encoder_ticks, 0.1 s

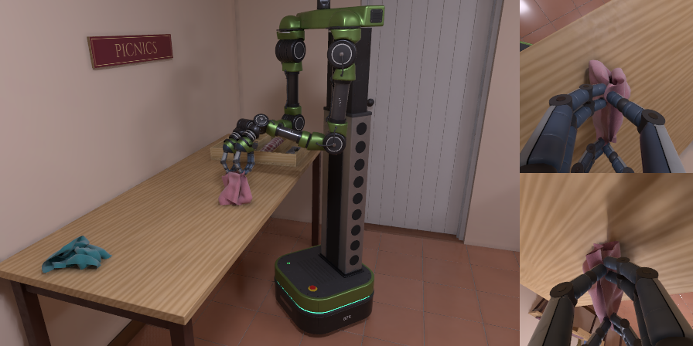R joints -20 -8 111 0 -44 -164, 513 -37 110, 26 29 -92, -95 -12 -30, 0, tips 0 -8 145, 12 5 146, -12 4 147. L joints -37 -3 111 -48 -73 -141, 490 75 141, 26 29 -92, 95 9 30, 0, tips 0 9 144, 12 -8 145, -12 -5 146. Torso joints 708. Base. Camera 1087 1612 726, -38 -86 -34, -91 41 -3
1820,1957,3315,2052,1545,177,0,0,-8,145,12,5,146,-12,4,147,1623,2014,3316,1501,1218,439,0,0,9,144,12,-8,145,-12,-5,146,708,0,0,2048

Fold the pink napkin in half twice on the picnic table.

1803,1928,3321,2025,1578,183,0,0,7,138,12,-7,141,-12,-9,141,1604,1984,3319,1479,1224,494,0,0,-3,139,12,-1,142,-12,5,141,708,0,0,2048
